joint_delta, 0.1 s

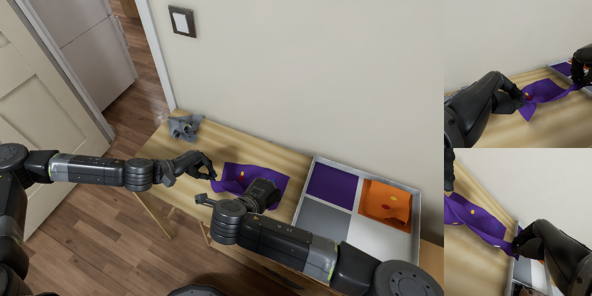R joints 85 23 -97 116 30 -102 89, 473 -69 960, 23 -26 -94, 97 -2 25, 0, tips 14 42 126, 24 53 126, 4 52 128, -11 43 56, -22 41 51. L joints 74 59 -92 122 22 -38 101, 477 111 958, 20 -55 -81, -97 2 -24, 0, tips 15 -41 125, 24 -51 126, 7 -47 124, -10 -43 56, -22 -41 51. Torso joints 312. Base. Camera 182 -123 1613, 50 31 -81, 47 -88 -5

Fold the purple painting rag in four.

R481510499527494498516500t503521493i498491497m501488494r500500500l500500500 L478507499522481482507500t501482493i497510496m499506497r500500500l500500500 B500500500
